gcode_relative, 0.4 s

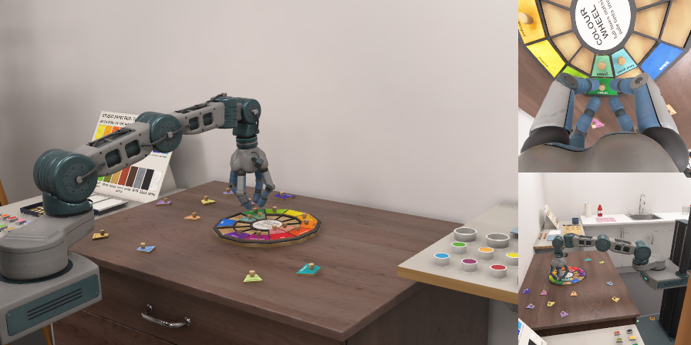R 768 -41 906, 6 0 -100, -18 98 -1, 31, tips 0 -25 157, 25 0 157, 0 24 157, -24 0 157. Base. Camera -852 -1314 1508, 77 59 -25, 60 -80 -5

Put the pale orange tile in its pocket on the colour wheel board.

G91 G1 X-41.1 Y74.5 Z7.4 A-0.5 B1.7 C14.7 S49.4
M100 (thumb) 0.0 -4.9 0.5
M100 (index) 4.9 0.0 0.3
M100 (middle) 0.0 5.2 0.6
M100 (ring) -5.0 0.0 0.0
